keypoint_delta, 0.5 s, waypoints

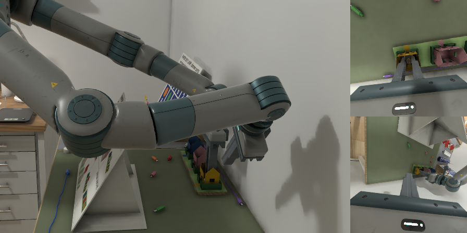R 147 391 949, -15 76 64, -17 -65 74, 0. L 138 569 1235, 0 100 0, -14 0 99, 19. Base. Camera 1412, 1 29 96, 100 -5 0

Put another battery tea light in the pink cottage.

R500500500 L496423504500500499500500499 B500500500
